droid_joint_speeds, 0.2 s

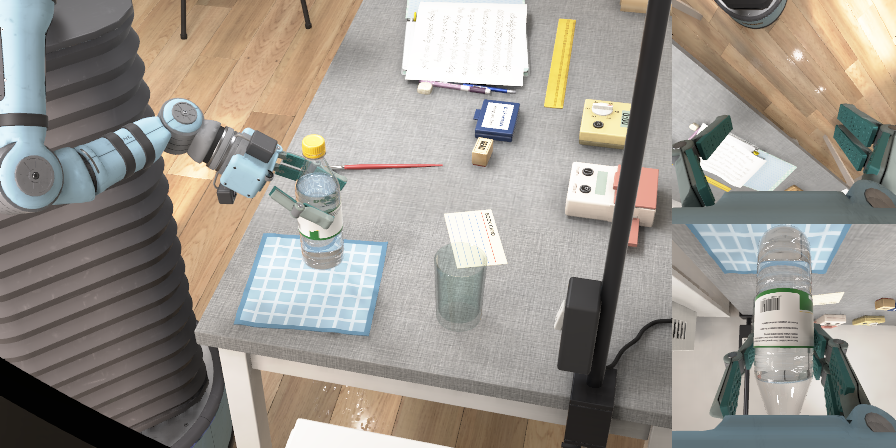R joints -33 36 122 -29 -59 79, 315 -451 146, 67 -55 -50, 64 77 1, 60. L joints 65 0 44 0 -109 0, 552 212 243, 0 0 -100, 0 100 0, 120. Torso joints 405. Camera -181 -1460 1081, 34 67 -66, 87 -49 -5

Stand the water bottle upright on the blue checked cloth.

[-0.23, -0.09, -0.21, -0.32, 0.30, 0.31, 0.64, 0.01, 0.00, -0.04, 0.00, 0.02, 0.00, 0.00, 0.000]
